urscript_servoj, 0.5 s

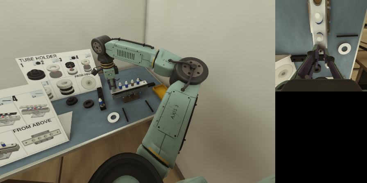R joints 56 112 -79 103 115 -95 137, 691 3 124, 0 0 -100, -100 -7 0, 15. Torso joints 619. Base. Head -16 43. Camera 236 -23 494, 70 -20 -68, -28 -96 0
servoj([0.9702, 1.9619, -1.3703, 1.7966, 1.9992, -1.6667, 2.3841])
rq_move(223)
set_torso([0.619])
set_base([0.000, 0.000, 0.0000])
set_head([-0.2813, 0.7493])

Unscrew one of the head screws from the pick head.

servoj([0.9491, 1.8608, -1.2940, 1.7996, 1.9208, -1.7611, 1.6856])
rq_move(255)
